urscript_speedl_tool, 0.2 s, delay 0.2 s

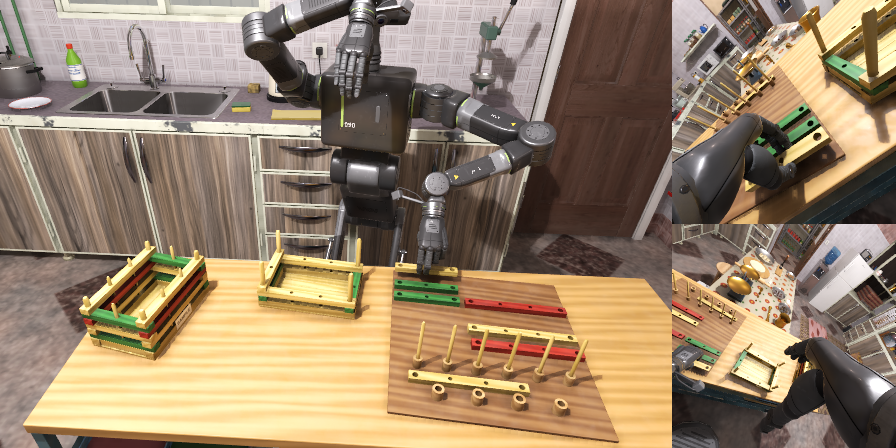R 63 304 1100, 0 100 0, -26 0 -97, 96, tips 15 -12 123, 21 106 124, 4 106 125, -13 107 122, -28 104 102. L 250 758 976, -1 100 -8, 14 8 99, 18, tips 15 -29 124, 23 -62 126, 6 -62 125, -10 -40 60, -21 -39 54. Base. Camera 806, 1 54 84, 100 -2 0

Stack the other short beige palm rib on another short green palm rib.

speedl(in_tool([-0.002, 0.000, 0.000, 0.00, 0.00, 0.00]), a=5) # right
rq_move(0) # right
set_thumb([0.000, 0.000, 0.000]) # right
set_index([0.000, 0.000, 0.000]) # right
set_middle([0.000, 0.000, 0.000]) # right
set_ring([0.000, 0.000, 0.000]) # right
set_little([0.000, 0.000, 0.000]) # right
speedl(in_tool([0.072, -0.053, -0.086, 0.01, 0.07, 0.84]), a=5) # left
rq_move(247) # left
set_thumb([0.000, 0.000, 0.000]) # left
set_index([0.000, 0.000, 0.000]) # left
set_middle([0.000, 0.000, 0.000]) # left
set_ring([0.000, -0.004, -0.007]) # left
set_little([-0.002, -0.005, -0.005]) # left
set_base([0.000, 0.000, 0.00])
